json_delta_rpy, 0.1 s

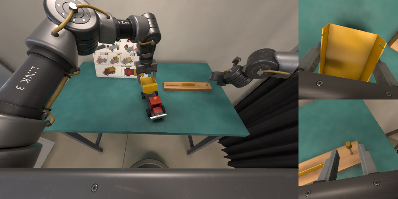R 618 -410 127, 74 -17 -65, -22 -98 0, 36. L 597 17 123, -1 0 -100, 26 -96 -1, 83. Base. Head 0 52. Camera 126 0 533, 62 0 -79, 0 -100 0

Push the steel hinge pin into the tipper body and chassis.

{"right": {"position": {"x": 1.0, "y": -0.3, "z": -1.2}}, "left": {"position": {"x": -0.9, "y": -2.7, "z": -1.8}, "grip": 0.67}}
